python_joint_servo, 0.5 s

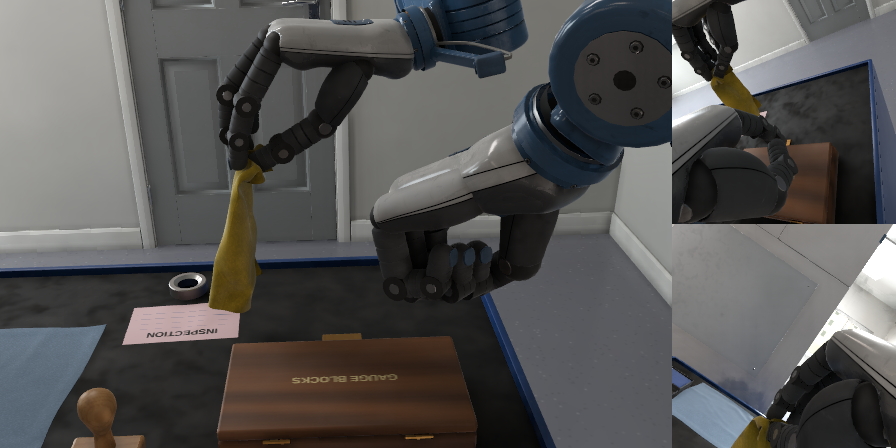R joints 78 14 -87 108 7 -87 89, 774 162 204, 57 11 -81, 81 7 58, 0, tips 22 62 174, 31 80 178, 5 76 176, -17 74 172, -39 76 155. L joints 18 58 -2 119 85 -86 -22, 588 382 131, -1 1 -100, -57 82 1, 0, tips 47 -111 134, 41 -156 172, 8 -57 90, -14 -54 83, -31 -53 77. Torso joints 467. Camera 702 853 453, -1 -90 -43, -100 3 -2
right.servo_j([1.369, 0.240, -1.522, 1.888, 0.118, -1.524, 1.550])
right.gripper.move(0.000)
right.move_thumb(0.022, 0.062, 0.174)
right.move_index(0.031, 0.080, 0.178)
right.move_middle(0.005, 0.076, 0.176)
right.move_ring(-0.017, 0.074, 0.172)
right.move_little(-0.039, 0.076, 0.155)
left.servo_j([0.316, 1.020, -0.040, 2.077, 1.482, -1.493, -0.390])
left.gripper.move(0.000)
left.move_thumb(0.047, -0.111, 0.134)
left.move_index(0.041, -0.156, 0.172)
left.move_middle(0.008, -0.057, 0.090)
left.move_ring(-0.014, -0.054, 0.083)
left.move_little(-0.031, -0.053, 0.077)
torso.move(0.467)

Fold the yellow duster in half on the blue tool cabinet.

right.servo_j([1.343, 0.244, -1.623, 1.935, -0.125, -1.564, 1.638])
right.move_thumb(0.023, 0.077, 0.168)
right.move_index(0.029, 0.066, 0.173)
right.move_middle(0.006, 0.073, 0.175)
left.servo_j([0.318, 1.020, -0.041, 2.077, 1.482, -1.493, -0.390])
left.move_index(0.041, -0.155, 0.173)
